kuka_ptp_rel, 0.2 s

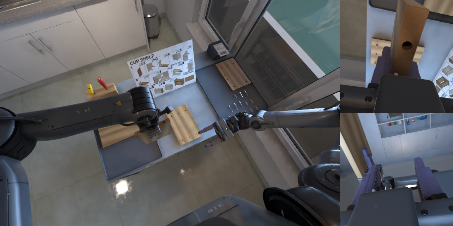R joints 31 73 -97 100 4 62 -152, 244 -213 281, 0 100 -1, -100 0 0, 57. L joints 90 7 -110 103 -70 -4 -84, 372 -12 310, 0 -1 -100, 100 0 0, 20. Torso joints 658. Base. Camera 208 -21 963, 30 -13 -94, -40 -92 0

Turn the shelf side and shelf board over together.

R: PTP_REL {A1 -0.05, A2 -0.04, A3 -0.01, A4 0.02, A5 0.03, A6 -0.04, A7 -0.01}
L: PTP_REL {A1 -0.01, A2 0.05, A3 -0.02, A4 0.09, A5 -0.01, A6 -0.02, A7 0.03}
L: GRIP(0.2)
SET_base({forward -20.9, left -55.4, turn_left 0.00})
